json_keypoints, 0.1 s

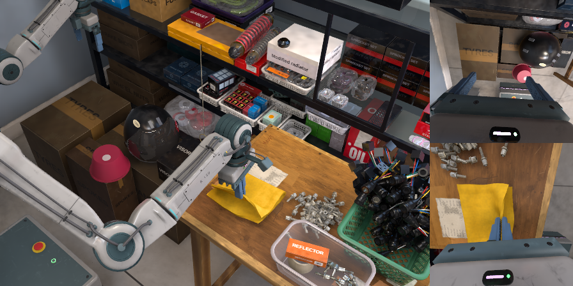R 522 -620 57, 1 -12 -99, -99 -13 0, 3. L 725 239 81, 0 0 -100, 0 -100 0, 110. Camera -96 -1052 977, 55 46 -70, 64 -77 -1
{"right": {"points": [519.9, -605.2, 175.8, 533.0, -618.6, 56.8, 510.4, -621.6, 56.8]}, "left": {"points": [725.1, 238.6, 201.4, 725.0, 173.8, 81.3, 725.1, 303.8, 81.5]}}

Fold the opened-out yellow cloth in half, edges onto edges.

{"right": {"points": [504.6, -606.5, 149.7, 515.9, -620.0, 30.6, 496.1, -622.8, 30.7]}, "left": {"points": [725.4, 238.7, 200.9, 725.5, 173.8, 80.9, 725.6, 303.8, 81.0]}}
